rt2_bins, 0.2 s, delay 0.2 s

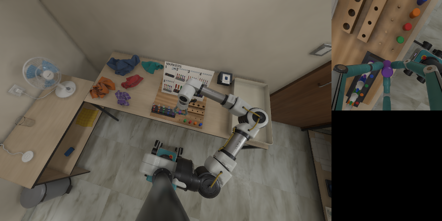R 441 -6 167, 0 0 -100, -100 0 0, 18, tips 0 -14 199, 13 8 199, -14 8 199. Base. Camera 114 10 999, 34 11 -93, 29 -96 0

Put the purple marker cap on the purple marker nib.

0 135 140 128 128 129 131 250 128 128 128 129 128 128 128 128 128 128 128 128
